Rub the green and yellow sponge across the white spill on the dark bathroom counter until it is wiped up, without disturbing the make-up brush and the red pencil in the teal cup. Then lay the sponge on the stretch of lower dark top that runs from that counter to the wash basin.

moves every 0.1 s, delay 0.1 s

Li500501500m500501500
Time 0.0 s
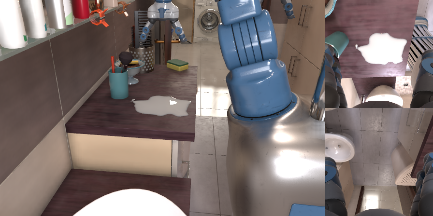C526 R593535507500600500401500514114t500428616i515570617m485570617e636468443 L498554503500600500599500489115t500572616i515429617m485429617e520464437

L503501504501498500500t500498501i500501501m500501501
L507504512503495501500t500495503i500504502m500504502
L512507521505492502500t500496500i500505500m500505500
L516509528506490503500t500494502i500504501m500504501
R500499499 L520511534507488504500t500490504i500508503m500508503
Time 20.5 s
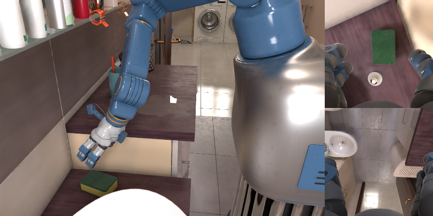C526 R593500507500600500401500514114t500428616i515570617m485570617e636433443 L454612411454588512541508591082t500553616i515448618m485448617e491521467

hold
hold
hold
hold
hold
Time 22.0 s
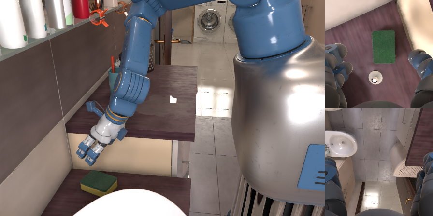C526 R593500507500600500401500514114t500428616i515570617m485570617e636433443 L454611411454588513541508591082t500553616i515448618m485448617e491519467

done
